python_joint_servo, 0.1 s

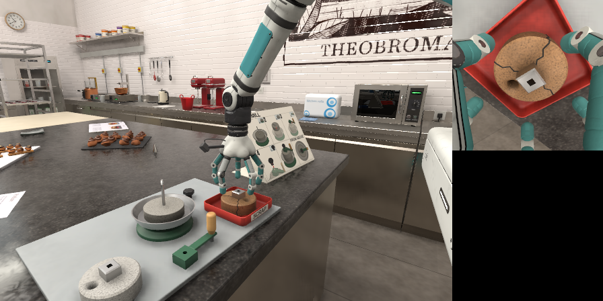R joints 19 46 96 0 38 79, 590 -185 103, 0 0 -100, -15 -99 0, 115, tips 0 -65 147, 62 -20 147, 39 52 147, -39 53 147, -62 -20 147. Torso joints 867. Camera 229 457 411, 51 -82 -27, -85 -53 -1
arm.servo_j([0.337, 0.804, 1.679, 0.000, 0.656, 1.382])
arm.gripper.move(0.115)
arm.move_thumb(0.000, -0.065, 0.147)
arm.move_index(0.062, -0.020, 0.147)
arm.move_middle(0.039, 0.052, 0.147)
arm.move_ring(-0.039, 0.053, 0.147)
arm.move_little(-0.062, -0.020, 0.147)
torso.move(0.867)

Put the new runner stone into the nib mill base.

arm.servo_j([0.332, 0.781, 1.685, 0.000, 0.675, 1.387])
arm.gripper.move(0.114)
arm.move_index(0.062, -0.021, 0.146)
arm.move_middle(0.039, 0.053, 0.146)
